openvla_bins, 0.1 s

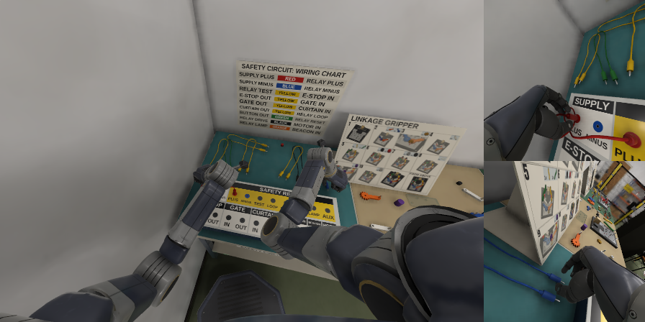R 388 103 777, 2 55 83, 99 13 -10, 12, tips 15 28 124, 15 66 125, 6 44 74, -10 40 66, -22 39 60. L -135 96 719, -15 67 73, 55 67 -50, 15, tips 15 -32 124, 24 -62 126, 6 -62 125, -10 -40 66, -21 -39 59. Base. Head -11 52. Camera 707, 0 -62 -78

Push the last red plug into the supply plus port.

128 128 128 128 128 128 30 128 128 128 128 128 128 128 128 128 128 128 128 128 128 128 128 128 128 128 128 128 35 128 125 128 128 131 128 128 130 128 128 128 128 128 128 128 128 128 128 128 128
